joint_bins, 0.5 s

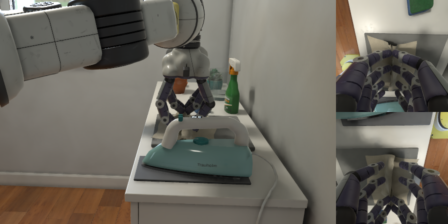R joints 100 -1 -95 45 -80 93 76, 879 1 864, 0 0 -100, -86 51 0, 46, tips 30 -36 235, 29 36 235, -29 36 235, -29 -36 235. L joints 99 -2 -96 25 -80 95 -4, 961 127 870, 0 0 -100, 86 -51 0, 0, tips 29 12 233, 29 -12 232, -29 -12 232, -29 12 232. Torso joints 473. Camera 331 -857 1201, 47 83 -29, 87 -49 2

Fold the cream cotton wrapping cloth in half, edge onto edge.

126 129 127 130 127 126 129 58 128 128 128 128 128 128 128 128 128 128 128 128 128 128 128 127 128 128 128 0 128 128 128 128 128 128 128 128 128 128 128 128 128
